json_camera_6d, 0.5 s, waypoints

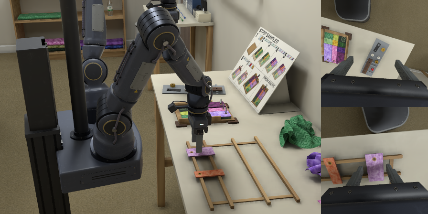R 127 129 1416, 1 90 44, -13 -43 89, 60. L 36 -311 1809, 1 90 43, -30 -41 86, 110. Base. Camera 1629, -1 -90 -43
{"right": {"position": [0.127, 0.129, 1.416], "rotation": [-0.992, 0.068, -0.107, -0.126, -0.430, 0.894], "gripper": 0.060}, "left": {"position": [0.036, -0.311, 1.809], "rotation": [-0.955, 0.137, -0.263, -0.296, -0.409, 0.863], "gripper": 0.110}, "base": [0.000, 0.000, 0.000]}

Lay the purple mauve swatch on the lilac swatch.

{"right": {"position": [0.127, 0.150, 1.428], "rotation": [-0.992, 0.069, -0.110, -0.129, -0.429, 0.894], "gripper": 0.060}, "left": {"position": [0.036, -0.311, 1.808], "rotation": [-0.955, 0.139, -0.262, -0.296, -0.409, 0.863], "gripper": 0.110}, "base": [0.000, 0.000, 0.000]}
